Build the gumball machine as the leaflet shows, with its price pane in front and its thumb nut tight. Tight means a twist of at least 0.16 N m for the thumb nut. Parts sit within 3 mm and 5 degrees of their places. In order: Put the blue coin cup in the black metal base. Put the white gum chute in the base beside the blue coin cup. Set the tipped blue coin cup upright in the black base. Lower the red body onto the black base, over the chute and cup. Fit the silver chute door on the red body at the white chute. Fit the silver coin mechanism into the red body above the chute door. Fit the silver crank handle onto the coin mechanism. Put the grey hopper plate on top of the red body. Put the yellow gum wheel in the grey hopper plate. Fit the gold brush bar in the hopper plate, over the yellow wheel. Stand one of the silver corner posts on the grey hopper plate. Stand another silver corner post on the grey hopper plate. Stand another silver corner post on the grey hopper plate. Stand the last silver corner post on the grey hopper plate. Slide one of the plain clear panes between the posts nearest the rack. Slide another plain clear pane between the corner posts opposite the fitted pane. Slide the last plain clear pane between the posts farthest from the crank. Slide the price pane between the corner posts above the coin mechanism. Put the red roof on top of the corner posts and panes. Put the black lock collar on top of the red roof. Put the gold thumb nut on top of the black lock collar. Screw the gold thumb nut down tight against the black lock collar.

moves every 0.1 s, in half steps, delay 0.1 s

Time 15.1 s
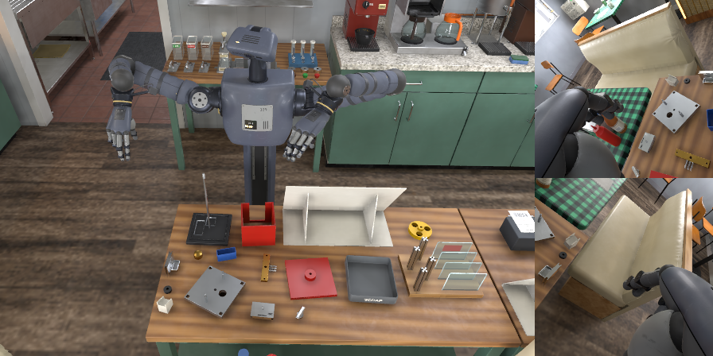C541 R383709533500600500497500400096t515488623i523605624m506606625r490540576l479539578e357683630 L525692510487598488571517568096t515512623i521394624m504394625r487393622l472396602e609670581

Rr500500495l500500493
R502502499500498500500l501500498
R508510494500494500500l501500498
R518520488500486500500
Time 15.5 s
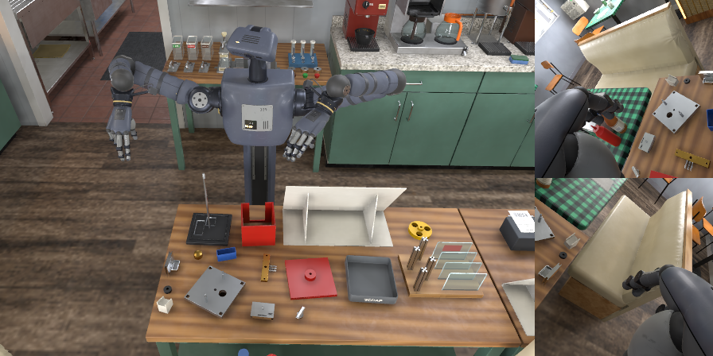C541 R383709533500600500499500400096t515488623i524605624m506606625r490540566l479538562e356684629 L525692510487598488571518568096t515512623i521394624m504394625r487393622l472396602e609670581

R527534479500478500500
R533544471500472500500
R539550469500470500500
R541550467500470500500
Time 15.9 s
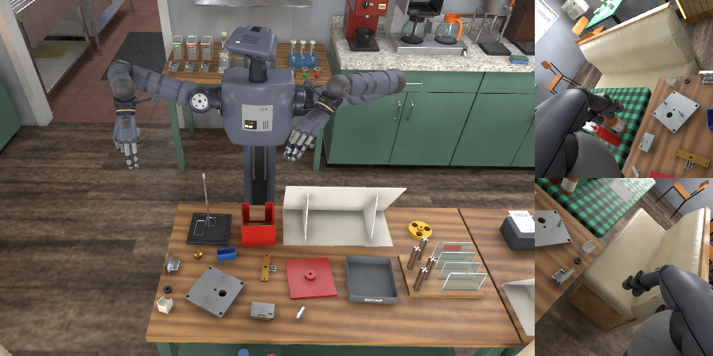C541 R390718528500600500516500401096t515488623i524605624m506606625r490540566l479539560e354687622 L525692510487598488571517568096t515512623i521394624m504394625r487393622l472396602e609670581

R542550469499472498500
R540550470499472498500
R540550470499470498500
R540550470499470498500
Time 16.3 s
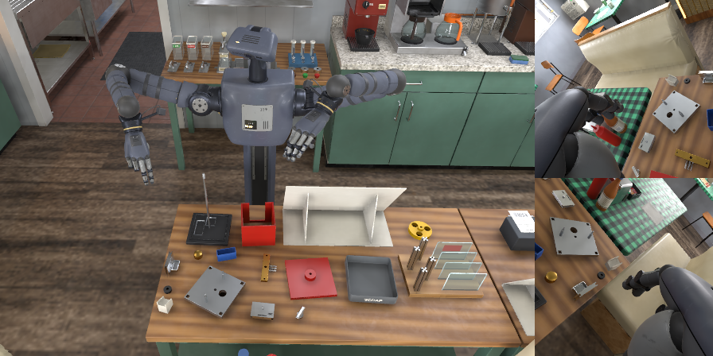C541 R399729521500600501538501408096t515488623i524605624m506606625r490540566l479538560e355685614 L525692510487598488571517568096t515512623i521394624m504394625r487393622l472396602e609670581

R539550472499470498500
R537548470499470498500
R537550470497472500500
R537548470498472501500
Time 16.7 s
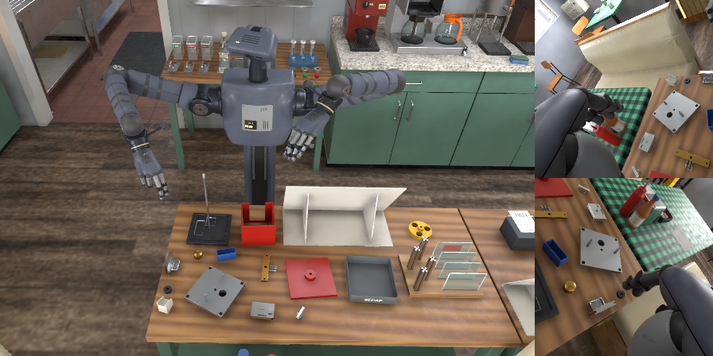C541 R407740515500600501558500419096t515488623i524605624m506606625r490540566l479538560e358682602 L525692510487598488571517568096t515512623i521394624m504394625r487393622l472396602e609670581

R530536476500478500500
R520524484499484498500
R509512492
hold
